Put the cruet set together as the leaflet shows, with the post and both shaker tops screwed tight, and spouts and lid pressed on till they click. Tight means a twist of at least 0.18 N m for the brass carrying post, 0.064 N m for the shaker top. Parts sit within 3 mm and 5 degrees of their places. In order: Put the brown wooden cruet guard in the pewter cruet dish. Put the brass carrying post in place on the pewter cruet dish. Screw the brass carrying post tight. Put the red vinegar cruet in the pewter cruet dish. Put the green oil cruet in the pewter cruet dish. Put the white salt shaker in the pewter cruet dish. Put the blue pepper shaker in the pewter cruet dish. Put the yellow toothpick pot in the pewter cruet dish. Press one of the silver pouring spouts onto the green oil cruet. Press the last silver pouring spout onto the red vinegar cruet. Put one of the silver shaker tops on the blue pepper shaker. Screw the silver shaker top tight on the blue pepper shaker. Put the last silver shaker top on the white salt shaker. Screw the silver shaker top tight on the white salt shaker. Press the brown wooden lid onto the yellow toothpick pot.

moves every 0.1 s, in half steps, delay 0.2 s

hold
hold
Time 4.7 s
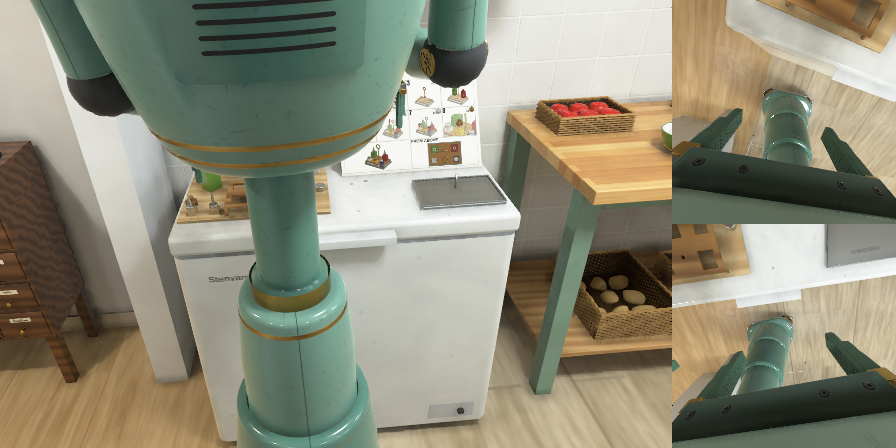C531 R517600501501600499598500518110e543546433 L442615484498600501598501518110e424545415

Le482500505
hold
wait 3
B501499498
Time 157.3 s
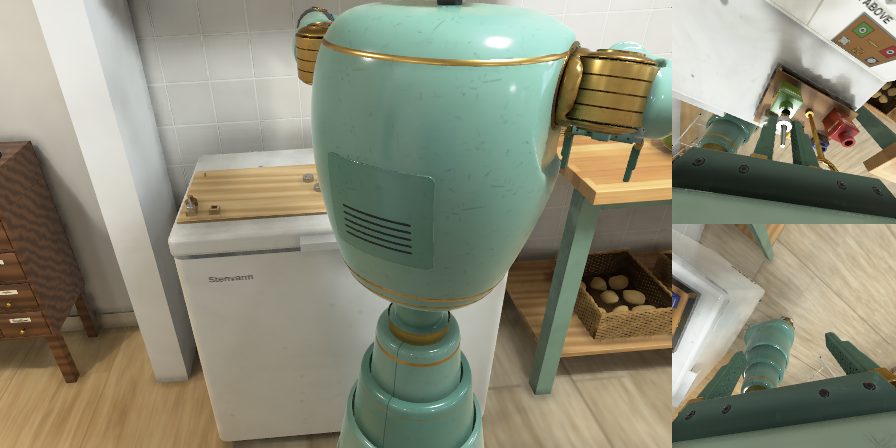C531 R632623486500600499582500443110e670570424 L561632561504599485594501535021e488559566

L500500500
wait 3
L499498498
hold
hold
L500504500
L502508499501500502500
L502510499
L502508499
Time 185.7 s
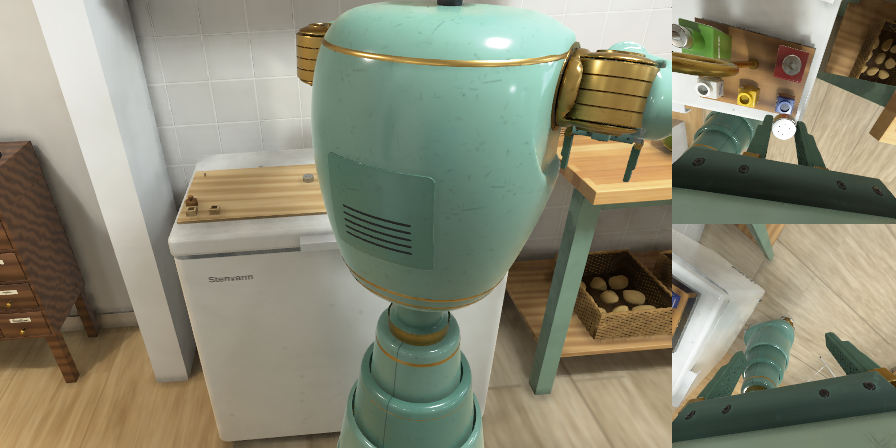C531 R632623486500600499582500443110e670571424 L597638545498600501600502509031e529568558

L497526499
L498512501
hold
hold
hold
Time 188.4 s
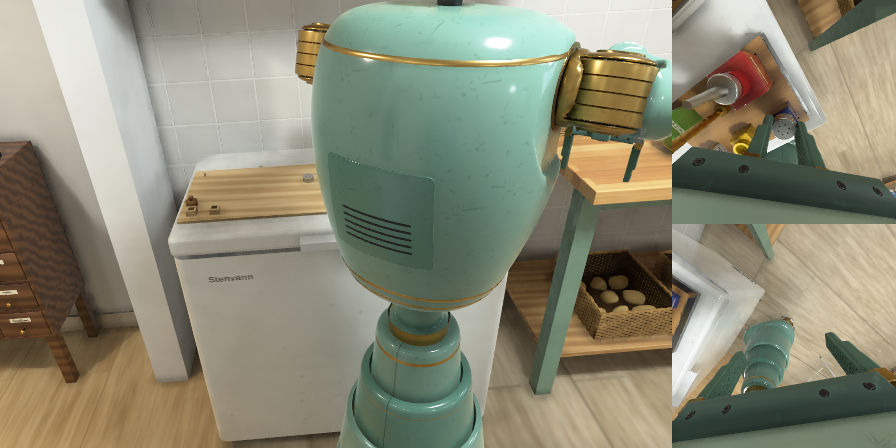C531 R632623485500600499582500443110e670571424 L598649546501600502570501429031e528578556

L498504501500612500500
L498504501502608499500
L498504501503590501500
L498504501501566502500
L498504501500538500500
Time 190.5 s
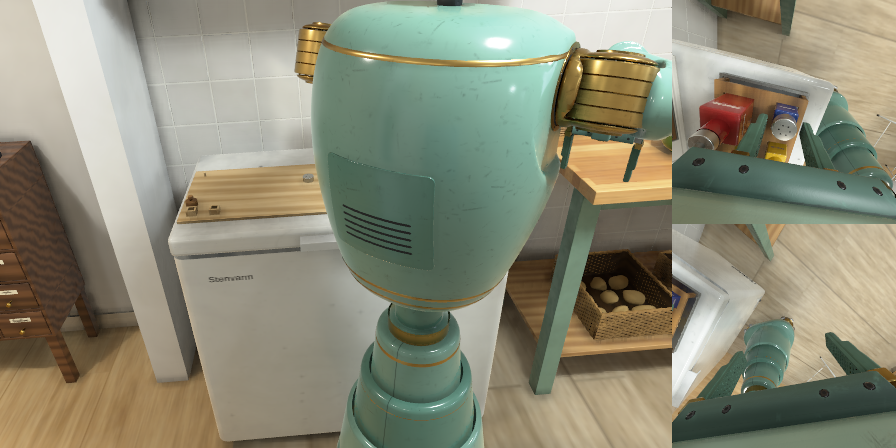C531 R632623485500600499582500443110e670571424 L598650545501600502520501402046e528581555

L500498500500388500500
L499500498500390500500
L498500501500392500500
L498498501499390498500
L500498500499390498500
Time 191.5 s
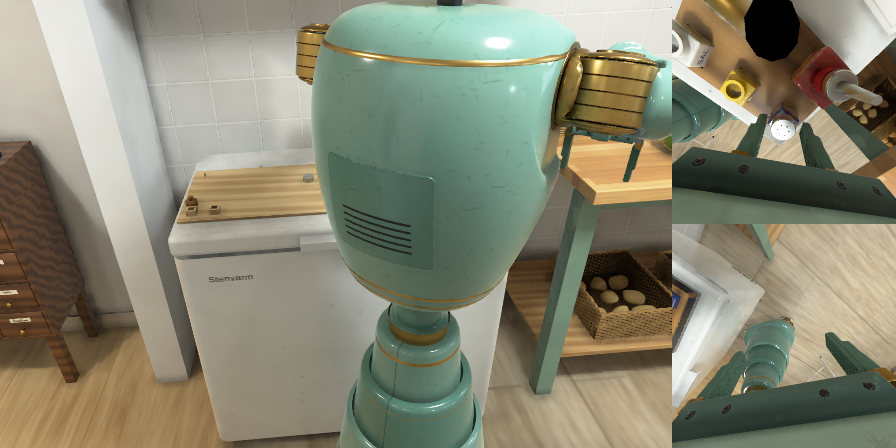C531 R632623485500600499582500443110e670571424 L597650545498600501581501558046e529574556

L500498500500464500500e564374466
L498496505502462499500e561402456
L498496505502462499500e553428451
L497496504500470500460e538456461
L498496501500484500460
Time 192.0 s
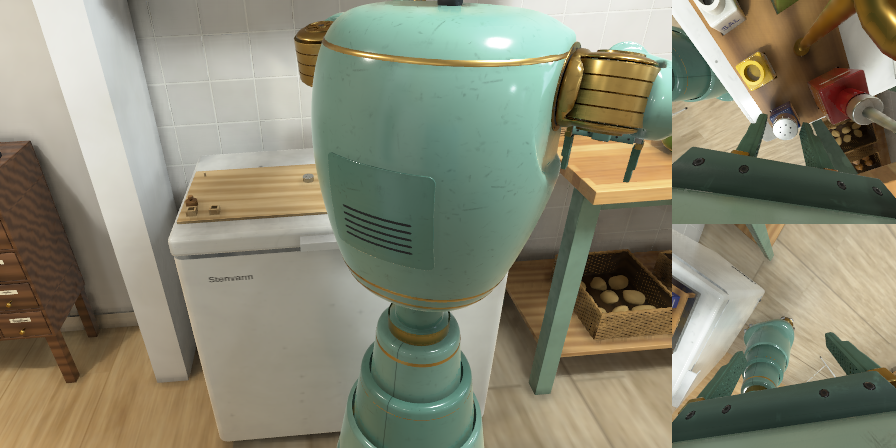C531 R632623485500600499582500443110e670571424 L597650544498600500555501583046e542549550

L499500498500496500460
L500500500500502500490
L500498500500510500490
L500498500500524500490
L499500498500546500500
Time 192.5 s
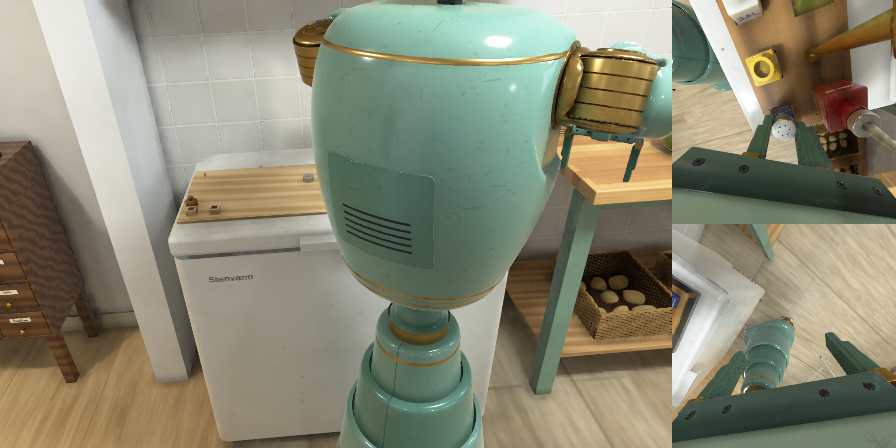C531 R632623486500600499582500443110e670571424 L597650545498600500543501590031e547543545

L497500499500576500500e472530528
L497500499500596500500e460550540
L498500501500604500500e458556536
L500500500500608500500
L500500500500610500500
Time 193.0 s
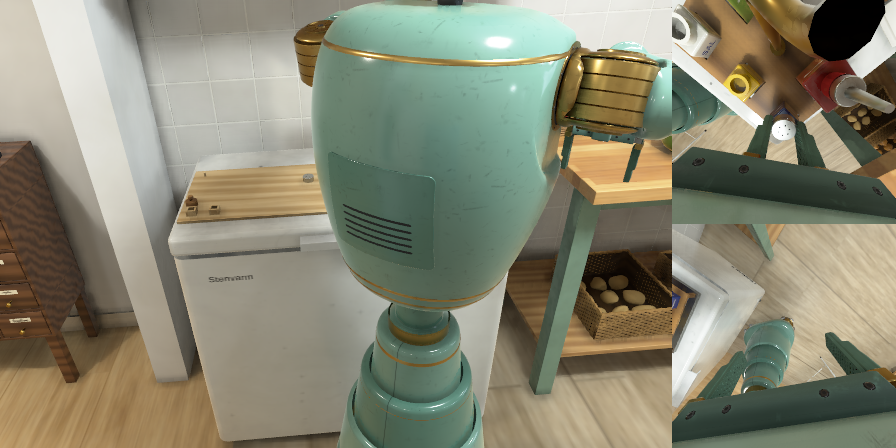C531 R632623485500600499582500443110e670571424 L597650545498600501584501554031e541550551

L499500498500610500500
L497500499500608500500
L497500499501608502500
L497500499501610502500
L497500499501610502500
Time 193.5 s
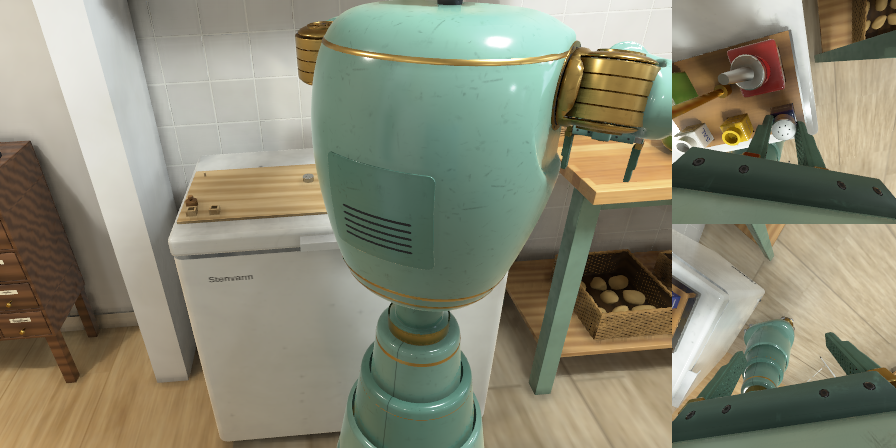C531 R632623485500600499582500443110e670571424 L598650546500600502589501455031e535560555

L497500499500610500500e493516504
L498500501500608500500
L498500501501604502500
L498500501501590502500
L498500501501566502500
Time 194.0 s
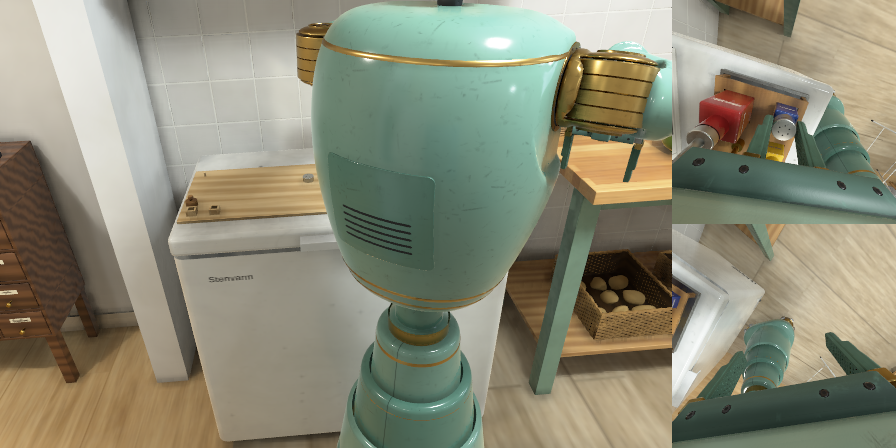C531 R632623485500600499582500443110e670571424 L598650545502600501506501400031e533565556

L498500501502538499500
L498500501502516499500
hold
hold
L500500500501500502515
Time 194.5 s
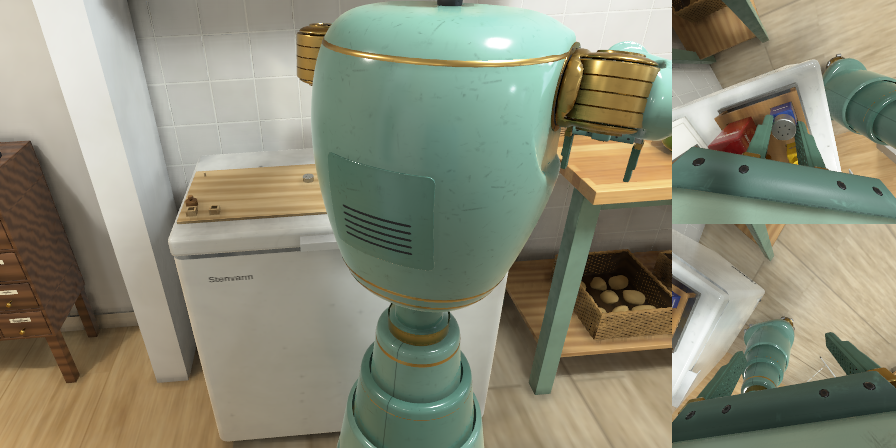C531 R632623485500600499582500443110e670571424 L598650545502600500454501411031e531568556

hold
L500500500
hold
L499498498500492500500
L499498498500478500500
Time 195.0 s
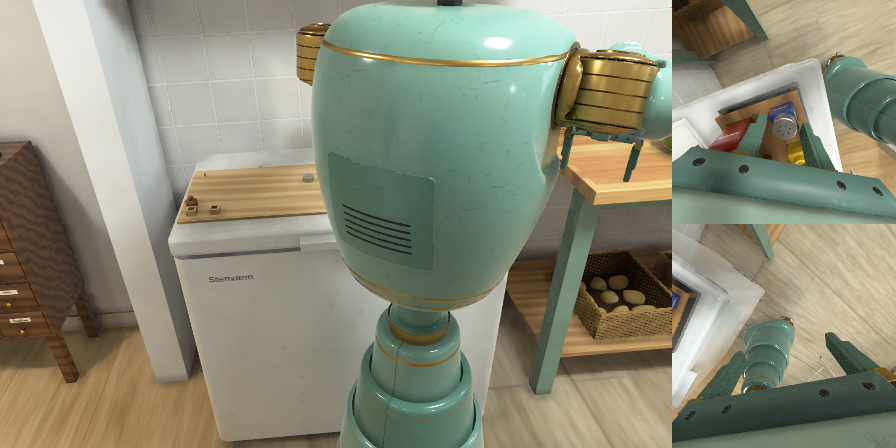C531 R632623486500600499582500443110e670571424 L598650545502600501454501411046e532568556

L500498500500456500500
L500500500500428500500
L499498498500408500500e506480499
L497498499500396500500
L498498501500392500500
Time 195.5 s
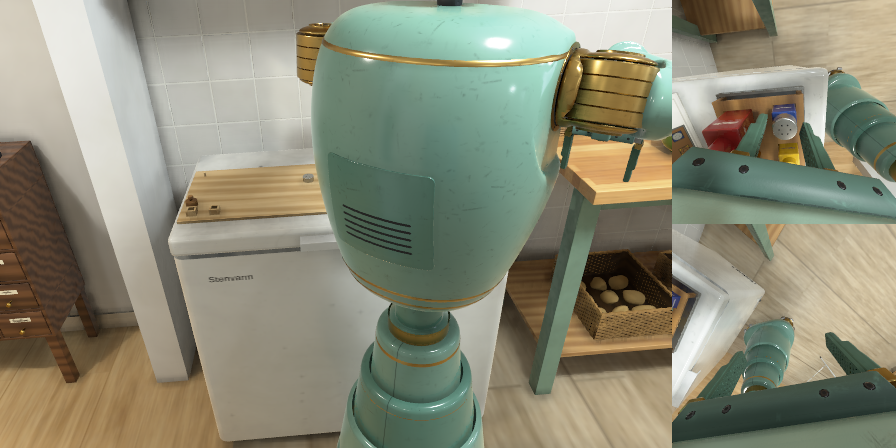C531 R632623485500600499582500443110e670571424 L598650545501600501486501401046e533567556

L500498500500392500500
L499498498502390499500e509472495
L499498498502388499500
L499500498500390500500
L499500498499390498500
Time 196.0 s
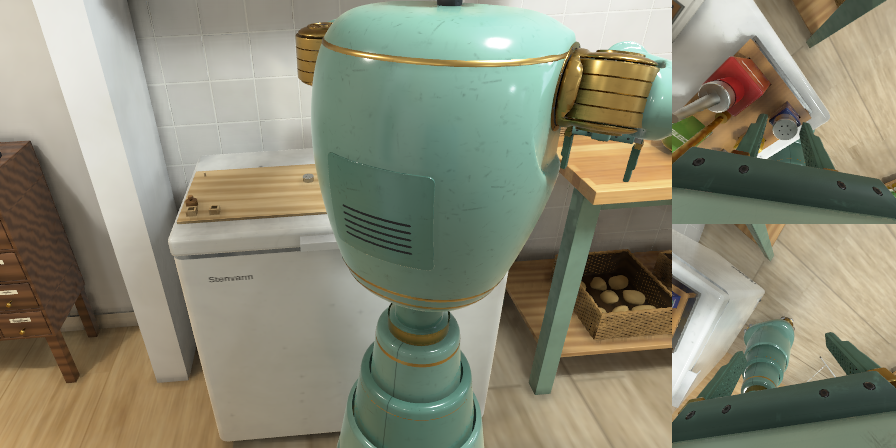C531 R632623486500600499582500443110e670571424 L597650546500600502577502436046e535561555

L500498500499390498500e514474492
L499500498500390500500
L500500500500392500500
L500498500500398500500
L499498498500414500500e521476484
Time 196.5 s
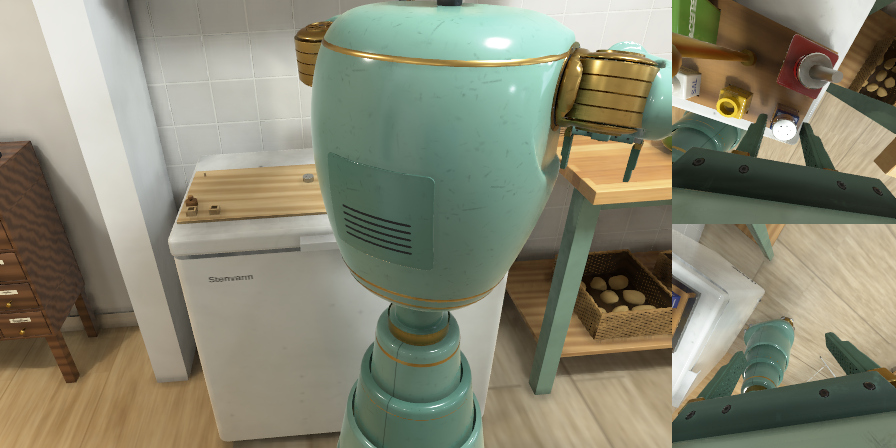C531 R632623486500600499582500443110e670571424 L597650545498600501594501535046e539554553

L499498498500440500500e526466477
L499500498500464500460e528462472
L500498500500486500460
L500498500500498500468
hold
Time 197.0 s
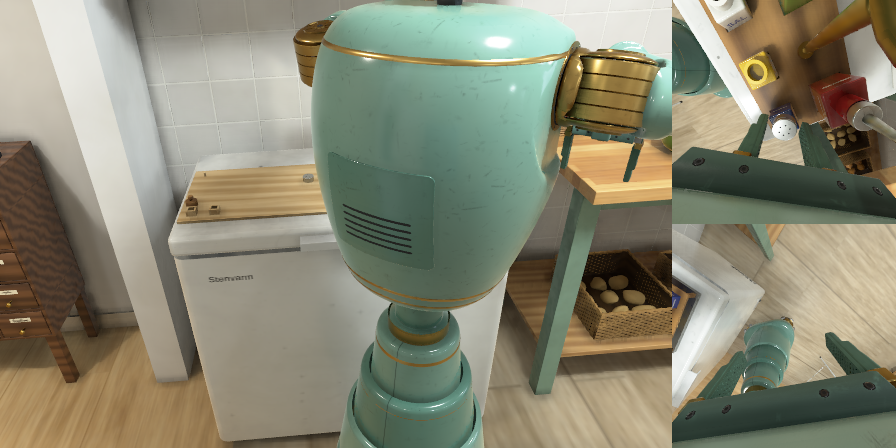C531 R632623485500600499582500443110e670571424 L597650545498600500550501586031e545547548

L498498501500506500500
L500498500500520500500
L500500500500544500500
L498500501500572500500
L497500499500592500500e473538526
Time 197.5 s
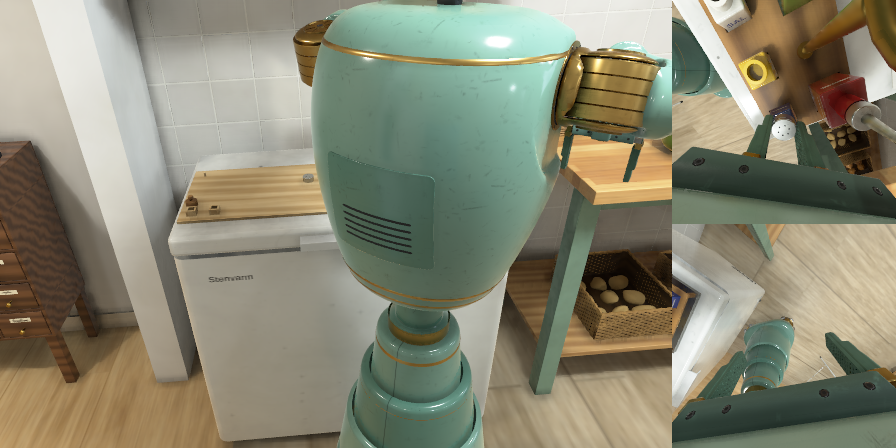C531 R632623485500600499582500443110e670571424 L597650545498600500555502584031e545547548

L499498498500604500500e466552530
L498498501500608500500
L498500501500608500500
L500500500500610500500
L500500500500610500500
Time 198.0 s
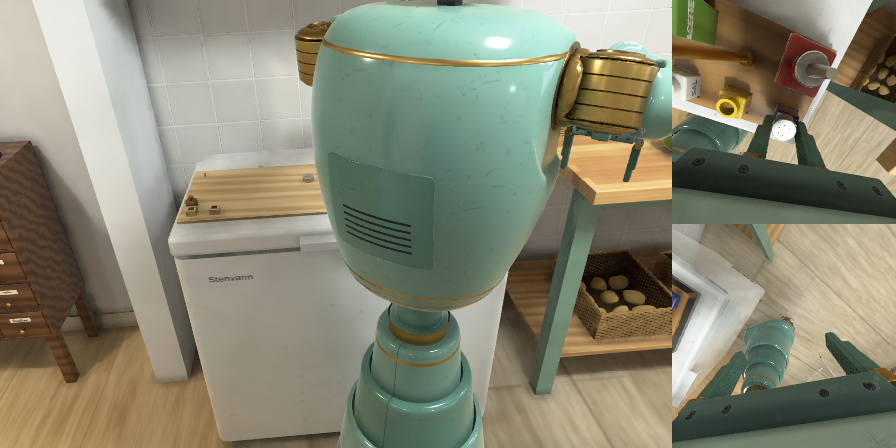C531 R632623486500600499582500443110e670571424 L597650545498600502599501512031e538556553

L497500499500610500500
L497500499500610500500
L499500498500610500500e496516502
L499500498501610502500
L499500498501606502500
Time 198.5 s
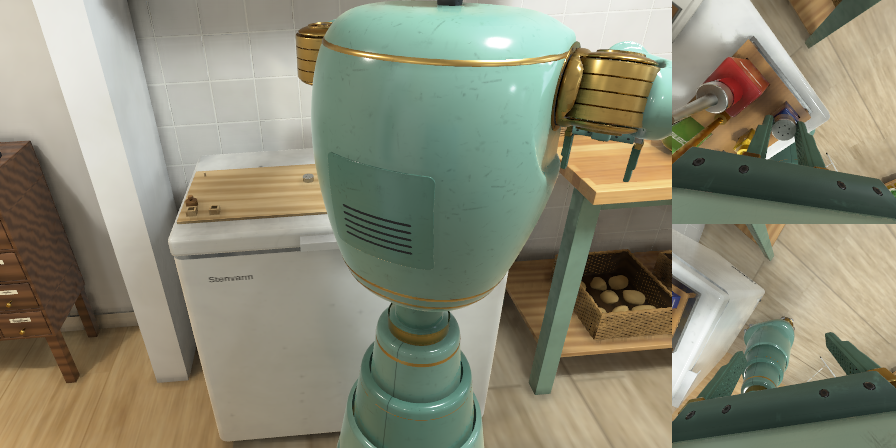C531 R632623486500600499582500443110e670571424 L598650546501600502560501420031e534563556

L497500499500602500500
L497500499500588500500
L497500499501562502500
L498500501501534502500
L498500501500514500500
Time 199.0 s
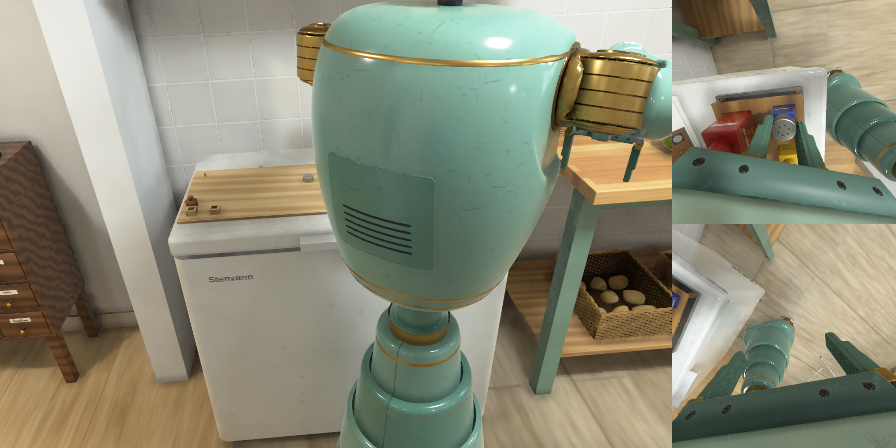C531 R632623485500600499582500443110e670571424 L598651545502600501464502407031e532568556

hold
hold
L499500498501500502515
hold
hold
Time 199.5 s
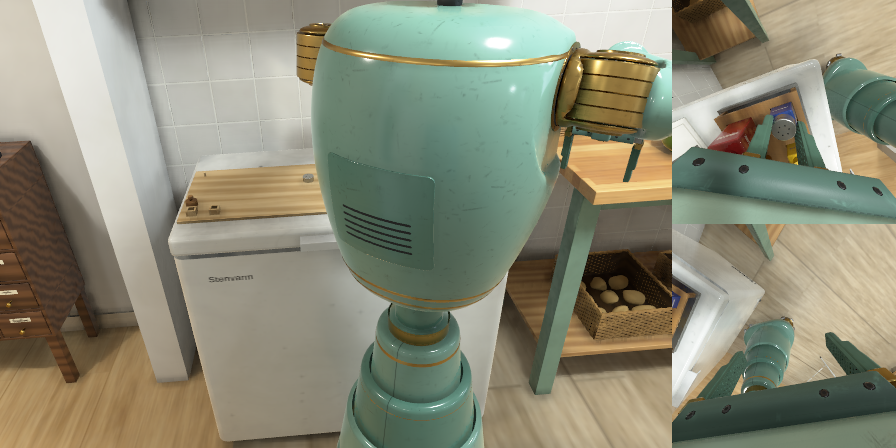C531 R632623485500600499582500443110e670571424 L598651545502600500454501411031e531569556

hold
L500498500500498500500
L500500500500486500500
L498500501500468500500
L498500501500438500500
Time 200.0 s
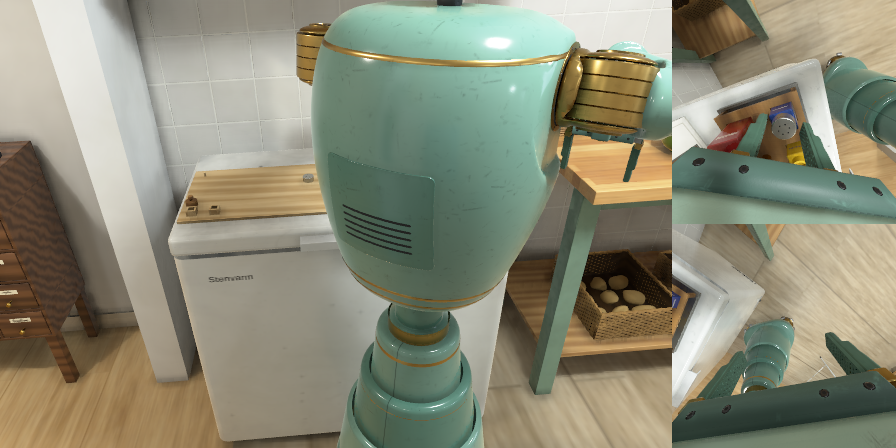C531 R632623485500600499582500443110e670571424 L598651545502600501456501410046e532569556

L500498500500412500500e508480498
L502498499500398500500
L500498500500394500500
L499498498500394500500
L499498498500400500500
